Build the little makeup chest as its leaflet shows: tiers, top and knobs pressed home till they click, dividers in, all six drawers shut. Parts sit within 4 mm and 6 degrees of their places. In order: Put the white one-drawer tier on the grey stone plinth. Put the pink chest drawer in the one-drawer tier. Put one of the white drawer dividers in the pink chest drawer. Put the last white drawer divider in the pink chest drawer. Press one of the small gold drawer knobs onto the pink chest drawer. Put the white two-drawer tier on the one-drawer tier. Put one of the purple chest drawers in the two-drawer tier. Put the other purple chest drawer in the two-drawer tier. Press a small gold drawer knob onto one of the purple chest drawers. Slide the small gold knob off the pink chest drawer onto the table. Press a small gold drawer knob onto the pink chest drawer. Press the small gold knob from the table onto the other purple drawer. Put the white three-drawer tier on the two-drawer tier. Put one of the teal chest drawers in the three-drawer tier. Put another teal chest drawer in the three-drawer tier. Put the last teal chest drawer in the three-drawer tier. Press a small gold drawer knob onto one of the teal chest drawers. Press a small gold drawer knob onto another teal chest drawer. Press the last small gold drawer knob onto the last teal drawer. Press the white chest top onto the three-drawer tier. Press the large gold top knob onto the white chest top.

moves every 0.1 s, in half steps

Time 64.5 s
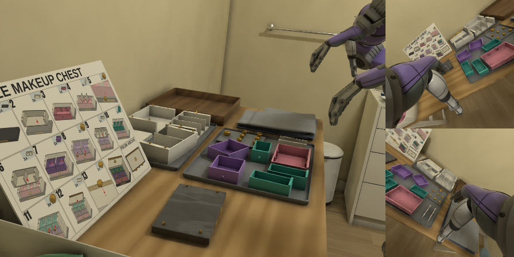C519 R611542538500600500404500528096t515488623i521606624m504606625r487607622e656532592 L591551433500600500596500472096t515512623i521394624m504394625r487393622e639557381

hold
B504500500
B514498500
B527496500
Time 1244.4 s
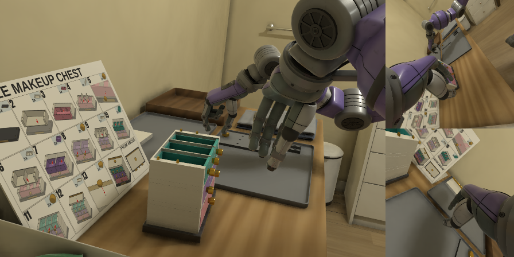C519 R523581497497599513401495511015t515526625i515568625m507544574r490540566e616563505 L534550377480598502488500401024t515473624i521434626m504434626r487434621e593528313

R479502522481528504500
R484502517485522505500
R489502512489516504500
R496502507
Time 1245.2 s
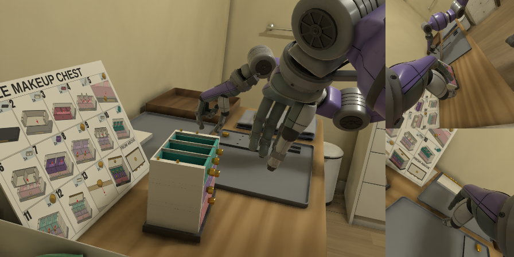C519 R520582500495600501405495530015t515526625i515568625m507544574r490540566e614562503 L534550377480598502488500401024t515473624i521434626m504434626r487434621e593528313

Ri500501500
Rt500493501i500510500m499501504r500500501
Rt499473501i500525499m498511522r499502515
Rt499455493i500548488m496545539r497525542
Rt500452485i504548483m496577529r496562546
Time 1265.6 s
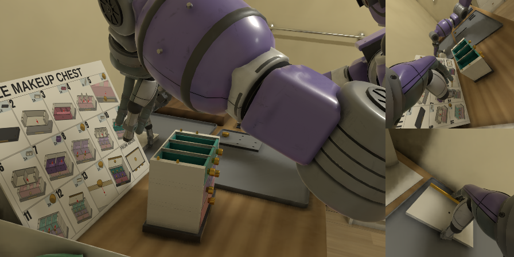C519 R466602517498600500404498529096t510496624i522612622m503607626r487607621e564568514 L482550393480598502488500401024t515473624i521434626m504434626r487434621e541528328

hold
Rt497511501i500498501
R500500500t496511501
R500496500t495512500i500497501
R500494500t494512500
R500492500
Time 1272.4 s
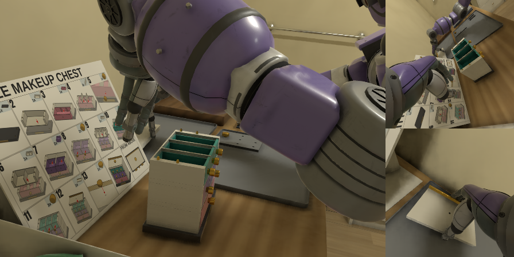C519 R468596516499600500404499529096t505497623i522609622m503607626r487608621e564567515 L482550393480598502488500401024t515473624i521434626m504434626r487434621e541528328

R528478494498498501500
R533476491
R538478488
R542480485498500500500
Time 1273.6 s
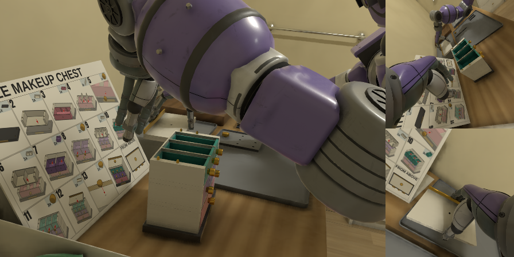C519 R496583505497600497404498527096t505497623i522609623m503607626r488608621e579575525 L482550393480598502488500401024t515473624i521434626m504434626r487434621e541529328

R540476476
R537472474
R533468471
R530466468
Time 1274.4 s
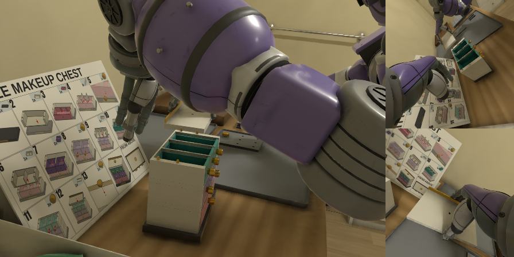C519 R509570492497600495404498527096t505497623i522609623m503607626r488608621e577572526 L482550393480598502488500401024t515473624i521434626m504434626r487434621e541528328

R523466464e479468510
R521466462e478466507
R517470461e474466504
R514472458e471466500
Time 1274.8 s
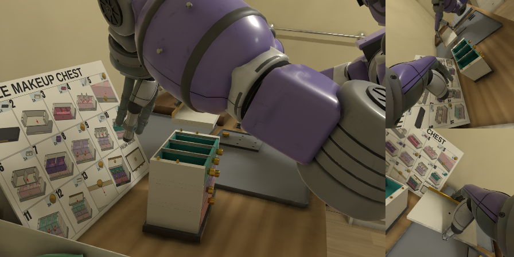C519 R513563484497600495404498527096t505497623i522609623m503607626r488608621e572564527 L482551393480598502488500401024t515473624i521434626m504434626r487434621e541528328

R511476453498498500500e471462500
R507480450e472458498
R505484450e471458493
R504488448e470460487
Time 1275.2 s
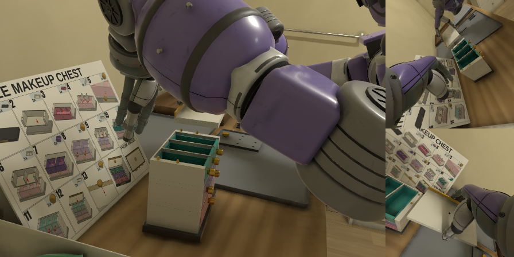C519 R514560473497600495404498526096t505497623i522609623m503607626r488608621e566556526 L482550393480598502488500401024t515473624i521434626m504434626r487434621e541528328

R502492449e471466483
R498492446500500502500e469468476
R496494446e468470470
R494494445500500500500e471472467
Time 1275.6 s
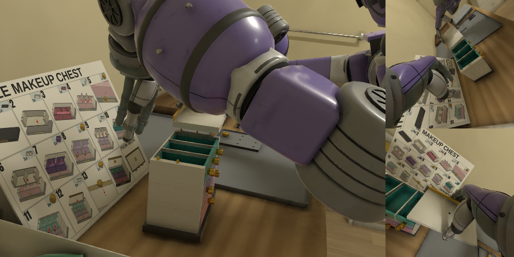C519 R514559461496600495404498526096t505497623i522609623m503607626r488608621e559549521 L482550393480598502488500401024t515473624i521434626m504434626r487434621e541529328

R494494447e473474467
R493496449e474472469
R493498451e476468472
R490500453e479464475
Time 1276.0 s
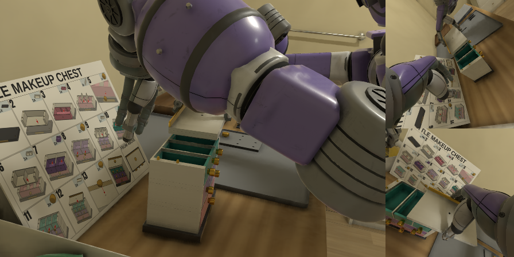C519 R512559452497600495404498526096t505497623i522609623m503607626r488608621e553543515 L482551393480598502488500401024t515473624i521434626m504434626r487434621e541528328

R488500452e480464473
R488500452e482464471
R488500452e482462469
R488498452e485462468
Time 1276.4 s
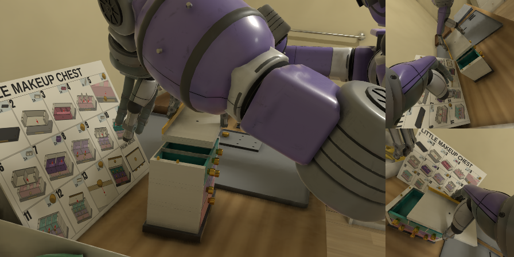C519 R509559440497600495404498526096t505497623i522609623m503607626r488608621e549535508 L482551393480598502488500401024t515473624i521434626m504434626r487434621e541528328

R489500450e485462466
R489498450e487460466
R490502455e489464467
R490498463e492470472
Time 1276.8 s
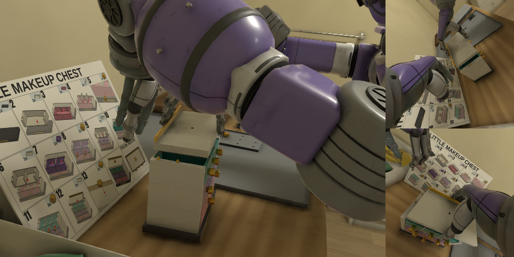C519 R507560430497600495404498526096t505497623i522609623m503607626r488608621e546527500 L482551393480598502488500401024t515473624i521434626m504434626r487434621e541528328

R494500474e495480478
R497498485
hold
hold
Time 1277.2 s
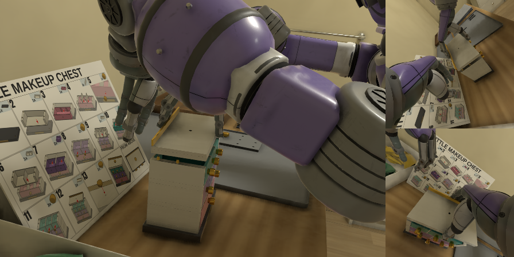C519 R506560428496600495404498526096t505497623i522609623m503607626r488608621e545524497 L482550393480598502488500401024t515473624i521434626m504434626r487434621e541529328

hold
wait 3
R500500502e501492502
R498502501498500501500e503486507
R498502501496500501500
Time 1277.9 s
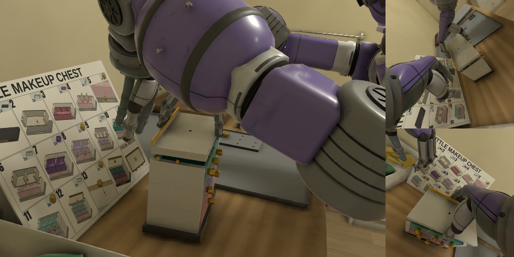C519 R506560428496600494404498526096t505497623i522609623m503607626r488608621e546523498 L482550393480598502488500401024t515473624i521434626m504434626r487434621e541528328

R500502502496500501500e504490511
R500502502496500501500
R500504500496500501500
R500506500494500501500
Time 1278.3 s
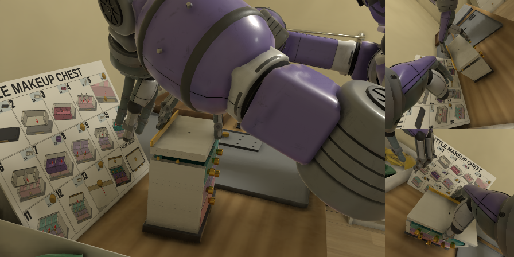C519 R506561428496599491404498526096t505497623i522609623m503607626r488608621e546523500 L482550393480598502488500401024t515473624i521434626m504434626r487434621e541528328

R500504500
R500504502495500503500
R500504502495500503500
R501504502
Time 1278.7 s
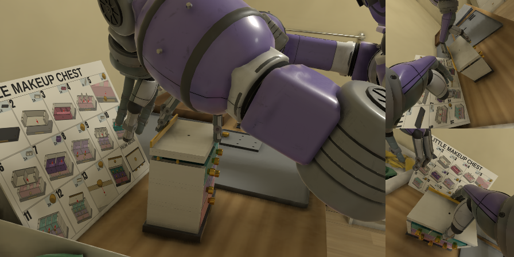C519 R506562428494599487404498526096t505497623i522609623m503607626r488608621e547525502 L482550393480598502488500401024t515473624i521434626m504434626r487434621e541528328

R500502500498500500500
R500500500
hold
hold
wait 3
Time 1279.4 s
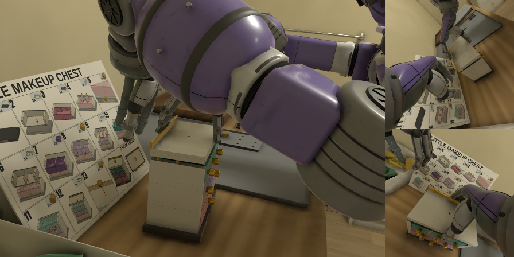C519 R506563428494599486404498526096t505497623i522609623m503607626r488608621e547525502 L482550393480598502488500401024t515473624i521434626m504434626r487434621e541528328

R500498500500498502500
R500498498
R502500499
R502500499498500500500
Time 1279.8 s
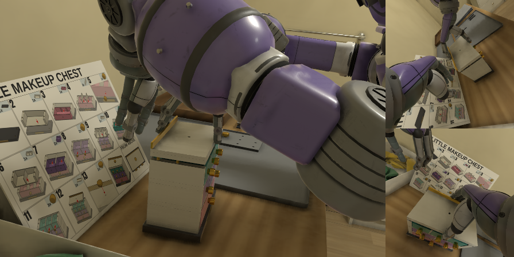C519 R506563428494599486403498526096t505497623i522609623m503607626r488608621e547525502 L482550393480598502488500401024t515473624i521434626m504434626r487434621e541528328

R500500500
R500500502
R500502502
hold
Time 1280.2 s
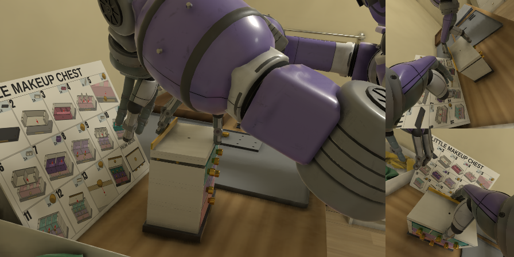C519 R506564428494599485403498526096t505497623i522609623m503607626r488608621e547526503 L482550393480598502488500401024t515473624i521434626m504434626r487434621e541528328

R502500500
R502502500
R500502500
R498502500
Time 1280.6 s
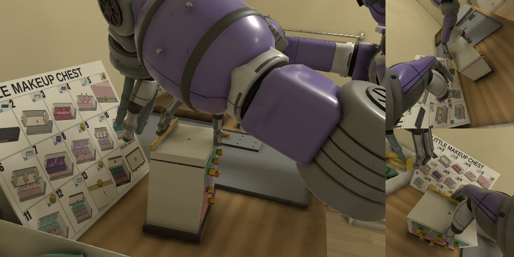C519 R506564428494599485403498526096t505497623i522609623m503607626r488608621e547526503 L482550393480598502488500401024t515473624i521434626m504434626r487434621e541528328

hold
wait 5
R500502500
R500504500
R500504500
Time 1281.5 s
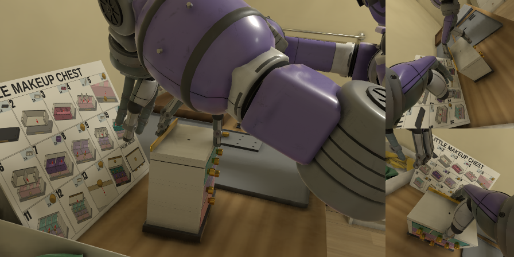C519 R506564428494599485403498526096t505497623i522609623m503607626r488608621e547527503 L482550393480598502488500401024t515473624i521434626m504434626r487434621e541528328

R502506500
hold
hold
R500504500
hold
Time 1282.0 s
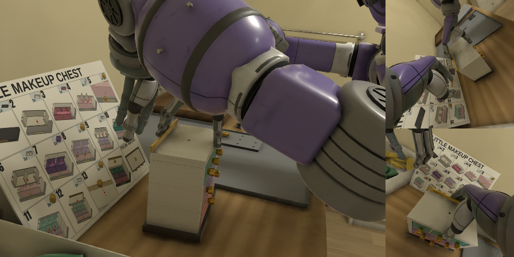C519 R506565428493599485403497526096t505497623i522610622m503608626r488608621e547527503 L482550393480598502488500401024t515473624i521434626m504434626r487434621e541528328

R500504500
R500506500
hold
R500508500
R500510500
R500510500
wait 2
R500512500
hold
R500514500
R500516500
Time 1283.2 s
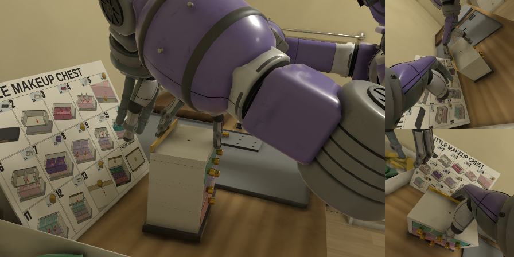C519 R506565428493599485403497526096t505497623i522610622m503608626r488608621e547527503 L482550393480598502488500401024t515473624i521434626m504434626r487434621e541528328

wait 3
R500516500
hold
R498518500
hold
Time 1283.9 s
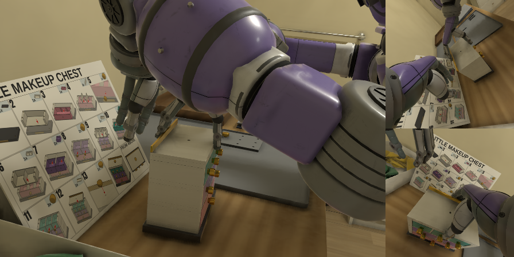C519 R506566428493599485403497526096t504497623i522610622m503607626r488608621e547528503 L483550393480598502488500401024t515473624i521434626m504434626r487434621e541528328

hold
Rt505510502
Rt507510502
Rt508510502
R500516500
R500516500
R500516500t503510501
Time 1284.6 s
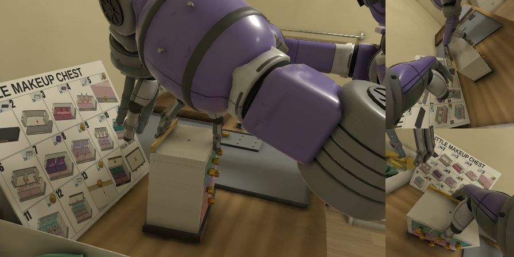C519 R506566428493599485403496525096t509496623i522611622m504607626r488608621e547528503 L482550393480598502488500401024t515473624i521434626m504434626r487434621e541528328

R498518500e500502500
R498518500
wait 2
R500514500
R500512500
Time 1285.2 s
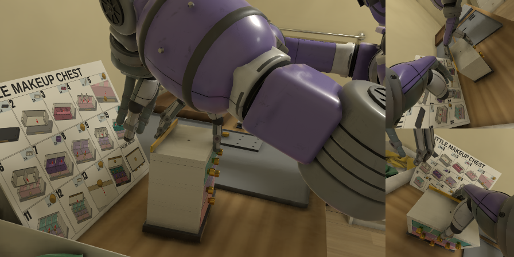C519 R506567428492599485403496525096t509496624i522611622m504607626r488608621e547527503 L483550393480598502488500401024t515473624i521434626m504434626r487434621e541528328

R500508500
R500506500
R502504500
R502500500
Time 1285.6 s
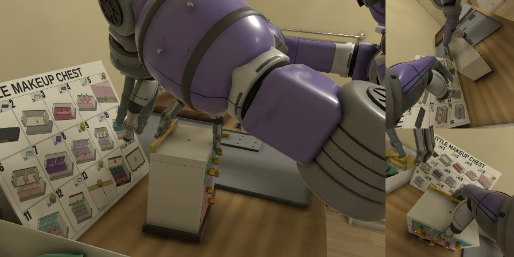C519 R506566428493599485403497525096t509497624i522611622m504607626r489608621e547527503 L482550393480598502488500401024t515473624i521434626m504434626r487434621e541528328

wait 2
R502500500
R502498500
R502496500
R502494500
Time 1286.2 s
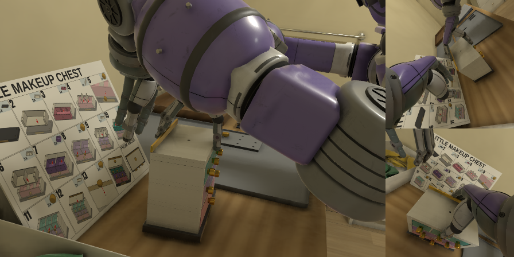C519 R506566428494599485403498525096t509497624i522611622m504608626r489609621e547527503 L482550393480598502488500401024t515473624i521434626m504434626r487434621e541528328

R502494500
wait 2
R502492500
R502490500
hold
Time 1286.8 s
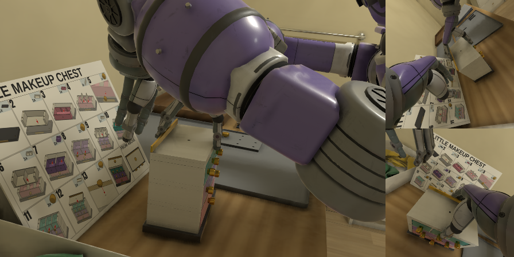C519 R506566428495599485403498525096t510497624i522611622m504608626r489609621e547527503 L482551393480598502488500401024t515473624i521434626m504434626r487434621e541528328

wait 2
R500492500
R499490498
hold
R499492498t500509501
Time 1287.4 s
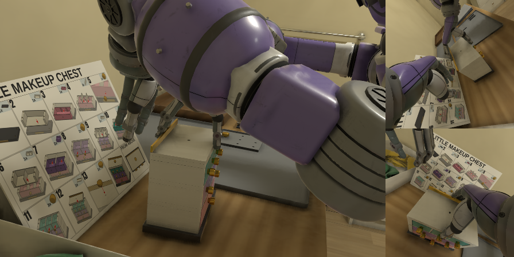C519 R506565428495599485403499525096t509497624i522610622m503607626r488608621e547527503 L482550393480598502488500401024t515473624i521434626m504434626r487434621e541528328

hold
R498494500t499510501
Rt500511501
Rm500495501r501496501
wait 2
R500498500
R500502502
hold
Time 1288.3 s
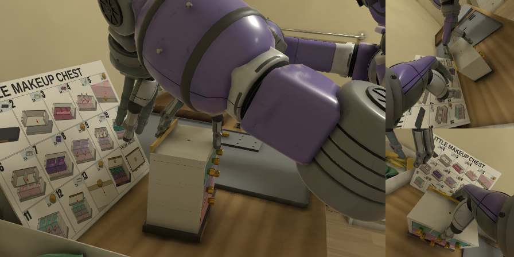C519 R506565428494599485403498525096t508496623i522609622m503607627r488607621e547527503 L482550393480598502488500401024t515473624i521434626m504434626r487434621e541528328

hold
R500502500t501508501m500496501r500497501
Rt500503500i500499500m500499500r500499500
Rt500499500i500501500m500501500r500501500
Ri500502499m500501499r500501499
Rt500498500i500502499m500502499r500502499
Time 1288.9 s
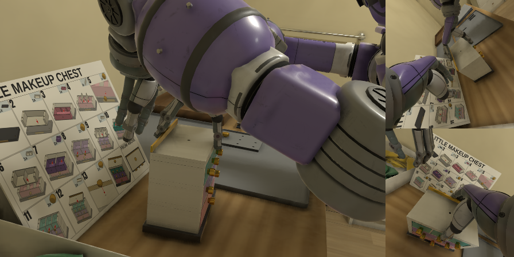C519 R506566428494599485403498526096t508494623i522612622m503608626r488609621e547527503 L482550393480598502488500401024t515473624i521434626m504434626r487434621e541528328

Rt500498500i500504497m500503498r500503498
Rt501494499i500506495m500506496r500506497
Rt504486495i499511491m500510493r500508494
Rt505483492i499514487m501513490r500511492
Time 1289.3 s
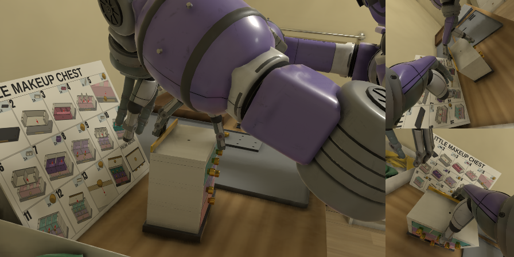C519 R506566428494599485403498526096t511483621i522619616m503616621r488616616e547527503 L482550393480598502488500401024t515473624i521434626m504434626r487434621e541528328

Rt506481489i499514488m501516486r500513490
Rt503484488i500508493
Rt503490492r499508493
Rt501495495
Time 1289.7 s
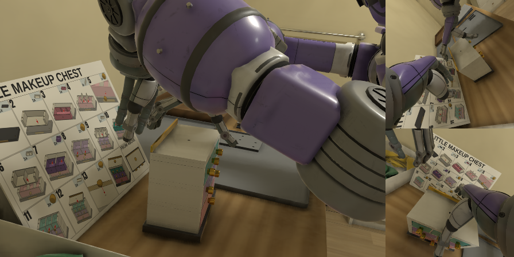C519 R506566428494599485403498526096t516464610i521629607m504630608r488629606e547527503 L482550393480598502488500401024t515473624i521434626m504434626r487434621e541528328

hold
Rt497499498
Rt499500499
Rt500500499
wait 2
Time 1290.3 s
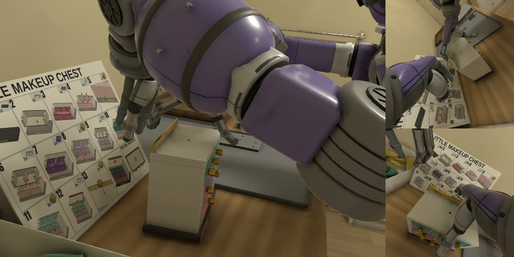C519 R506566428494599485403498526096t515464606i521629607m504630608r487630604e547527503 L482550393480598502488500401024t515473624i521434626m504434626r487434621e541528328

hold
R500492500
R500484500
R500474500
R500468500
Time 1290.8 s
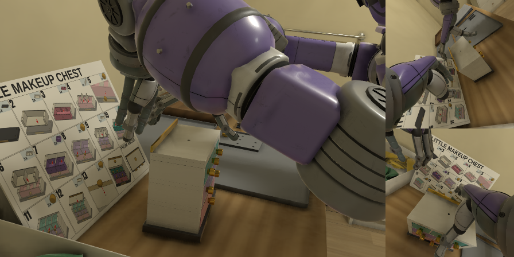C519 R506563428494599485403498526096t515464606i521629607m504630608r487630604e547525503 L482550393480598502488500401024t515473624i521434626m504434626r487434621e541528328

R503468507502498500500
R505472515504494501500
R508474527506490501500e512478529
R512478538508486502500
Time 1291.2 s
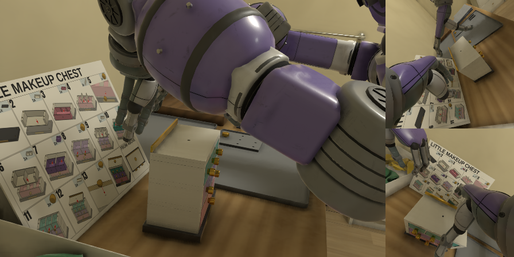C519 R507556431494599487402497522096t515464606i521629607m504630608r487630604e548521505 L482550393480598502488500401024t515473624i521434626m504434626r487434621e541528328

R517484551512482503500
R521490560513478505500
R524492567513476505500
R525496571516476504500
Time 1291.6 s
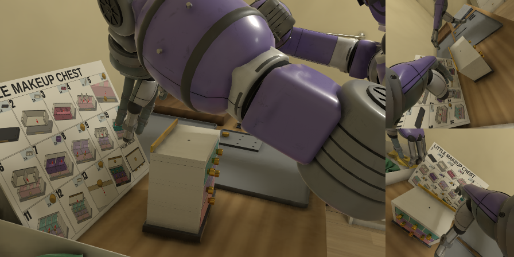C519 R511554443492600495401492506096t515464606i521629607m504630608r487630604e554520518 L482551393480598502488500401024t515473624i521434626m504434626r487434621e541528328

R525500571516476504500e547496570
R524502573516476504500
R524506575516476504500
R523508577513476505500
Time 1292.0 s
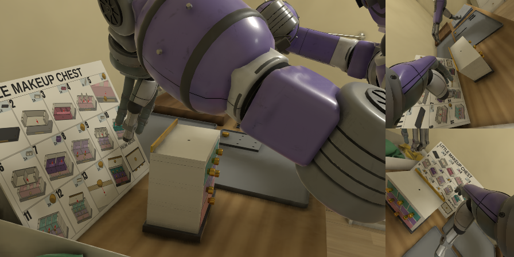C519 R516554459488599505401489487096t515464606i521629607m504630608r487630604e566520533 L482550393480598502488500401024t515473624i521434626m504434626r487434621e541529328

R525514580514476503500e576514569
R525518580514478503500
R526522582514480503500
R526524584514480503500
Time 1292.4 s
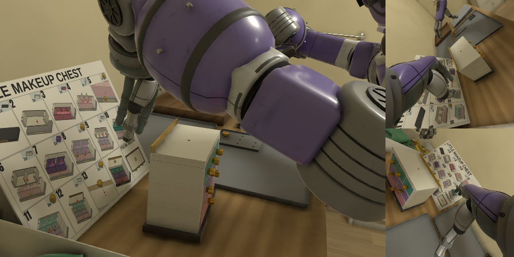C519 R521558477484598512406488469096t515464606i521629607m504630608r487630604e583524547 L482550393480598502488500401024t515473624i521434626m504434626r487434621e541528328

R524524584514480503500e602512548
R522524581512480503500
R524524582511480505500
R524526582512480503500
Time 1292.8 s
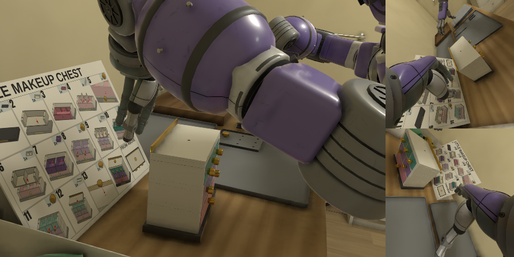C519 R527563495478596518412489454096t515464606i521629607m504630608r487630604e606527555 L482551393480598502488500401024t515473624i521434626m504434626r487434621e541528328

R523524579514480503500
R523526579514480503500
R522528575511480505500
R520530574511482505500
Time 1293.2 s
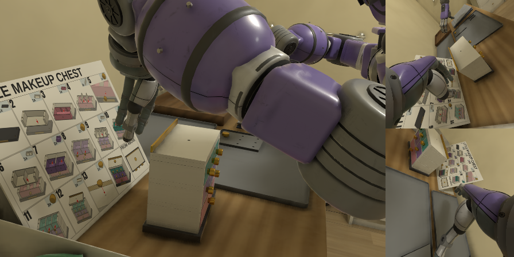C519 R531568511472593523420491441096t515464606i521630607m504630608r487630604e625528557 L482550393480598502488500401024t515473624i521434626m504434626r487434621e541528328

R520530574512482503500
R522532573512482503500
R521534570512482503500
R521534569514480503500
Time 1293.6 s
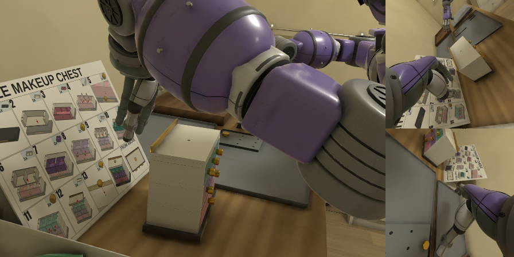C519 R536575527467590527429495430096t515464606i521630607m504630608r487630604e638528555 L482550393480598502488500401024t515473624i521434626m504434626r487434621e541528328

R519532568513480505500e535504492
R519530568511482505500
R514524555508486502500
R507516539508490502500
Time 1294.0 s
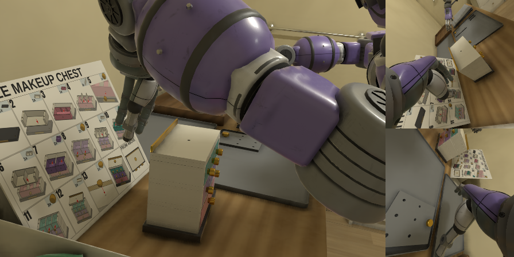C519 R540581541461587529439498421096t515464606i521630607m504630608r487630604e644528554 L482550393480598502488500401024t515473624i521434626m504434626r487434621e541529328

R504508519
hold
R500500500
hold
